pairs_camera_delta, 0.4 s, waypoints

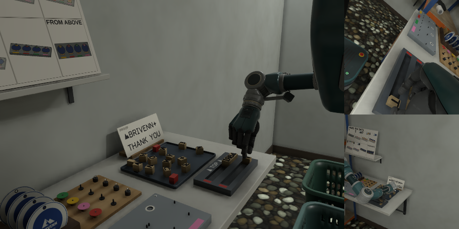R 232 117 859, 1 97 25, -59 21 -78, 12, tips 15 27 124, 15 67 125, 6 43 73, -10 40 66, -21 39 59. Base. Camera 412, -3 -96 -29

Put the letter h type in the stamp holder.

position x=-31 y=-15 z=+0 rotation rx=+0.1 ry=+6.1 rz=+1.8 grip=-3 thumb thumb_x=+1 thumb_y=+4 thumb_z=-1 index index_x=+0 index_y=-3 index_z=-1 middle middle_x=+0 middle_y=+1 middle_z=+1 ring ring_x=+0 ring_y=+0 ring_z=-1 little little_x=+0 little_y=+0 little_z=+0 | base forward=+0 left=+0 turn_left=+0.0
